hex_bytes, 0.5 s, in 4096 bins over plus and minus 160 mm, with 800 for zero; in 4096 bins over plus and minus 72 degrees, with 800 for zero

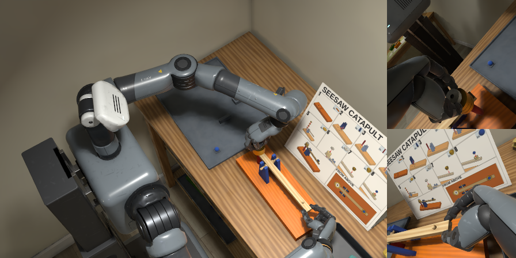R 220 1448 620, -47 37 80, 88 23 41, 7, tips 17 28 123, 24 58 125, 6 45 63, -14 43 56. L 74 1393 851, 0 100 -1, 96 0 29, 23, tips 17 -26 124, 25 -66 125, 6 -65 125, -14 -43 56. Camera 1562, -9 83 55, 99 11 0

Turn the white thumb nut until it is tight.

800800800800800800FFF8008008008008008008008008008008008007FC8057FF800800800B157FC8A481F800794814800798812800800800
